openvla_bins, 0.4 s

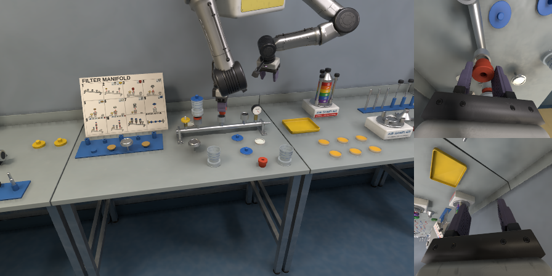R 305 -301 1351, 24 59 77, -83 -28 48, 53. L 75 -151 1350, 1 85 52, -18 52 -84, 38. Base. Camera 732, -1 -85 -52

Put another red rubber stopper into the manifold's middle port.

128 128 128 128 128 128 145 127 131 133 128 128 128 0 128 128 128
